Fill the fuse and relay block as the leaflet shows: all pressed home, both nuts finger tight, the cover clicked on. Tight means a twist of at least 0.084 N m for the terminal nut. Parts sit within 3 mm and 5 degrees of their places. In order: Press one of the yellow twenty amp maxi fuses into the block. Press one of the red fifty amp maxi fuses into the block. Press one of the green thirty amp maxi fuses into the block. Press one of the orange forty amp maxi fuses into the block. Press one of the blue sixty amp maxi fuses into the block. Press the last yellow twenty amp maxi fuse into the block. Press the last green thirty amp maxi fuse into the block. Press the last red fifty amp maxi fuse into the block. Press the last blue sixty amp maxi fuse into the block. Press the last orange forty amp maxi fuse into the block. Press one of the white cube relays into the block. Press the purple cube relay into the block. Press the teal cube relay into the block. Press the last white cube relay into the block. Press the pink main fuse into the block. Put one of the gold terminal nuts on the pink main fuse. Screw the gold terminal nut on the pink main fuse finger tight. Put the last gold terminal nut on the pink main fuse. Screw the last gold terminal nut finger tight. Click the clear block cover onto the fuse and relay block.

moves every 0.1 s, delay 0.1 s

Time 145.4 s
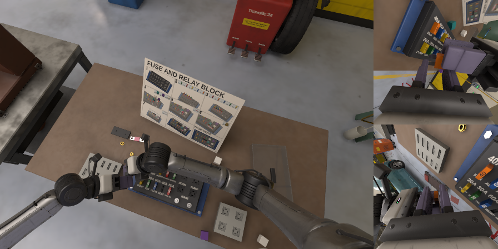C569 R447671268431571486570571513019e556655252 L449672258569571514570430514033e367612193 E489569

hold
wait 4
L500500500500500500514
L500500500500500500512
hold
hold
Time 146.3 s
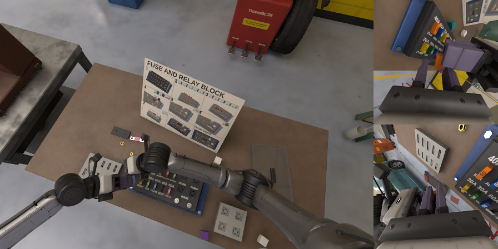C569 R447670268431571486570571513008e556655252 L449672258569571514570430514033e367612193 E489569

hold
hold
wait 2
R506500501 L496496499
R513500501500501498500 L492492499
R522503498498505490500 L487486498
